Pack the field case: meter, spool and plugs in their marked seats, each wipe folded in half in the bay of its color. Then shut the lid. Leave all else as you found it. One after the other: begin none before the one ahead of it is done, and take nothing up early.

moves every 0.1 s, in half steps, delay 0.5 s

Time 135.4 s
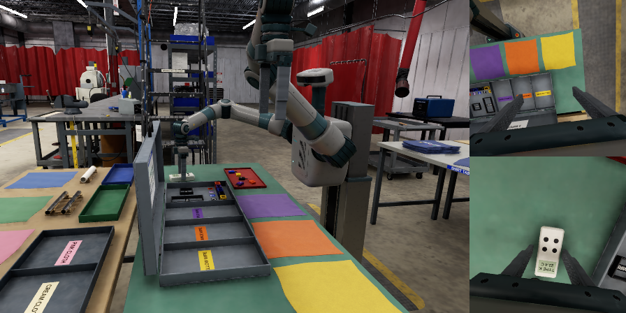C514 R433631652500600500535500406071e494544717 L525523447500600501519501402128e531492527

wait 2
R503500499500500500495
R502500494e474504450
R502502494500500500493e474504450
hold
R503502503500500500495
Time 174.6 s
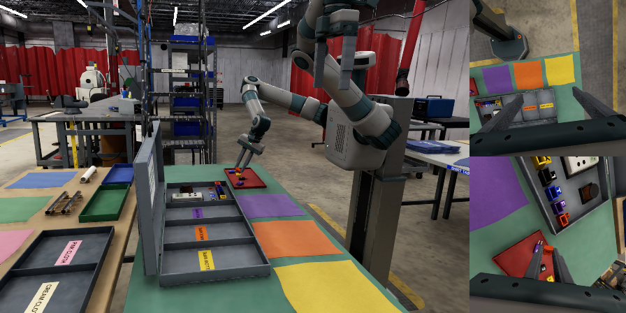C514 R508612627462591515419459541024e524514699 L562506455499600501519501402128e565476540

R469504486470524512500
R468504488470524512500
R468504488471526515500
R469504486471526515500e477520447
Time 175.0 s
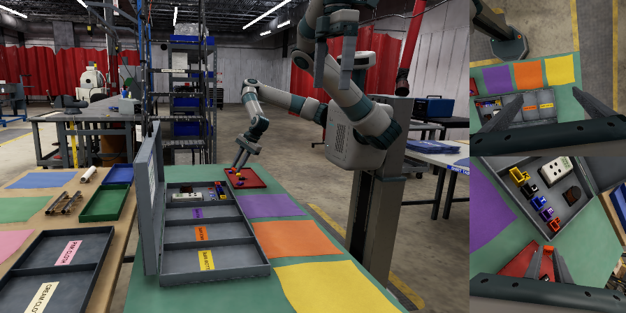C514 R502612625456590505430462561024e524517705 L562506455499600501519501402128e565476540

R469504486471526515500
R467506486472524513500
R466508487472524513500
R464510489470524512500
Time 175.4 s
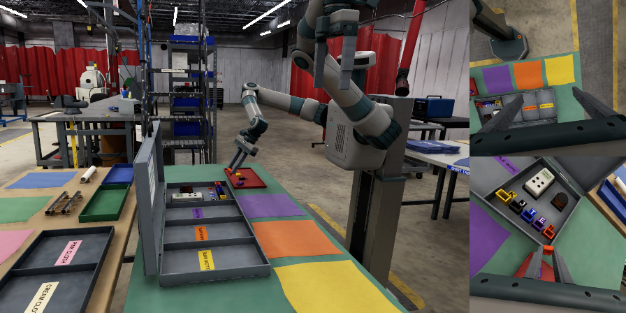C514 R497613622449586497443470577024e524523709 L562506455499600501519501402128e565476540

R466510489469524514500
R469510491474524514500
R473508492476520512500e476526440
R479508494482516508500
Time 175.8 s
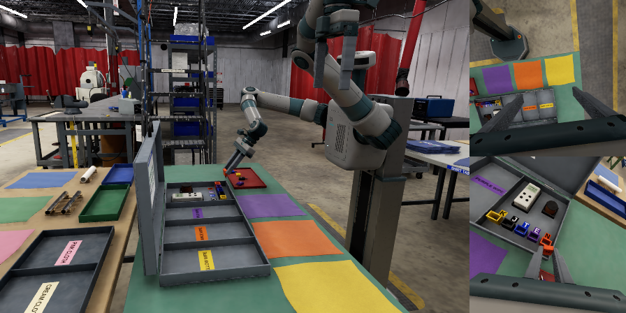C514 R492613619441581491459480589024e524529711 L562506455499600501519501402128e565476540

R484506498487512506500
R491504501492508504500
R495502502
hold
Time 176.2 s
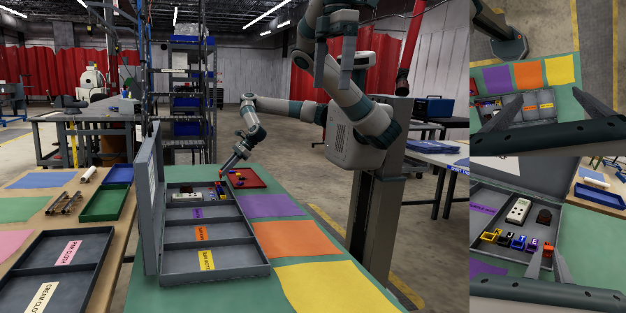C514 R486615616434574487474493596024e523537712 L562506455499600501519501402128e565476540

hold
R499506504
R497510503
R497512503
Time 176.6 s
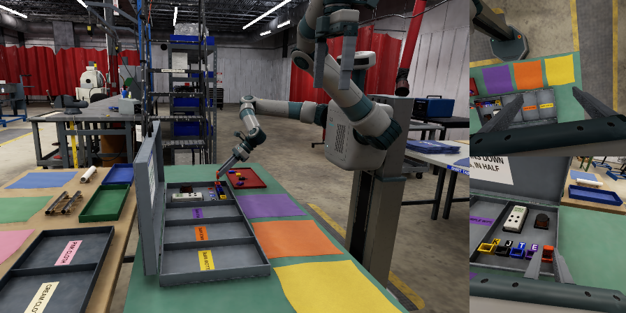C514 R483615615430571487481500598024e522541711 L562506455500600501519501402128e565476540

R497512503
R497512503
R495512502
R495514502
R497514503
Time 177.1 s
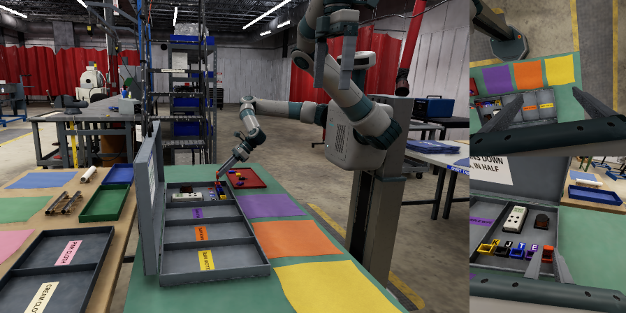C514 R483616615430570487481500598024e522541711 L562506455499600501519501402128e565476540

R499514504
R499514504
R499514504
R499514504
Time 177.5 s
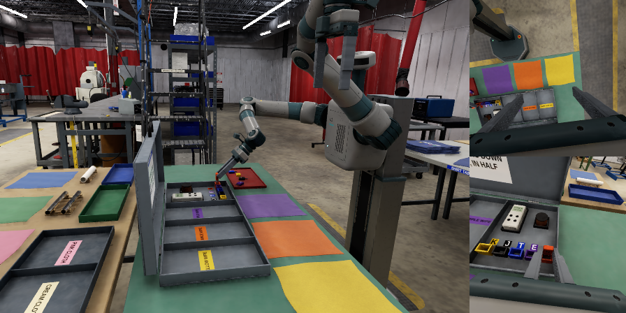C514 R482618615430571487481500598024e522543711 L562506455499600501519501402128e565476540

R500514504
R500514504e479492441
R500514504e479494441
R503500503e481496442 L504502506
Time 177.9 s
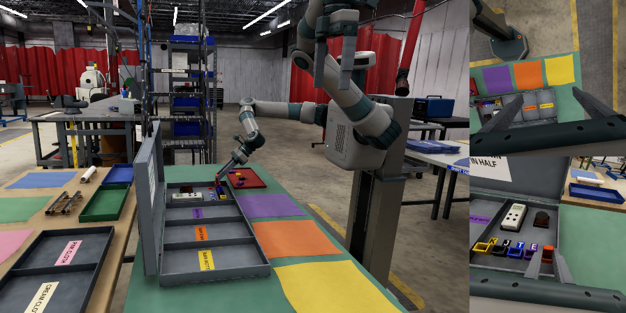C514 R482620615430570487481500598024e522544710 L562506455499600501519501402128e565476540

R501500503
hold
hold
hold
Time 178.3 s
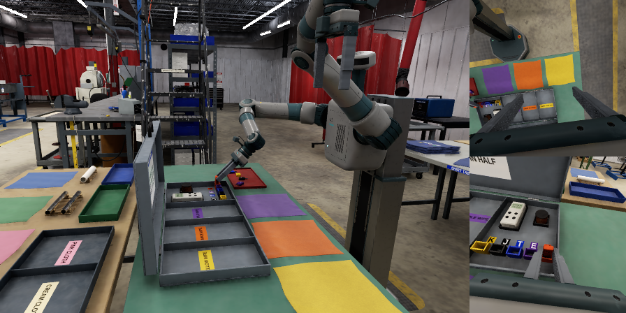C514 R482621615430570487481500598024e522546710 L562506455499600501519501402128e565476540

hold
hold
R502502507
R502504507
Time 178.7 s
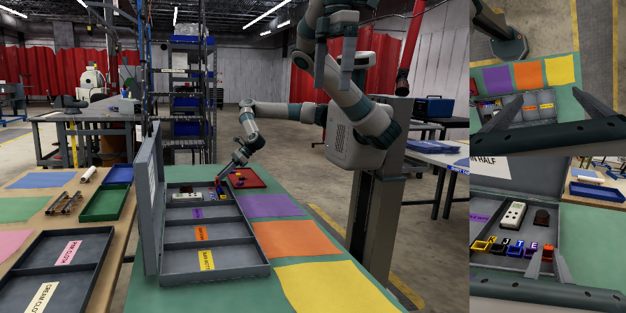C514 R482621615430571487481500598024e522546710 L563506455500600501519501402128e565476540

R502506507501500498500
R500510504
R500510504
R499512504
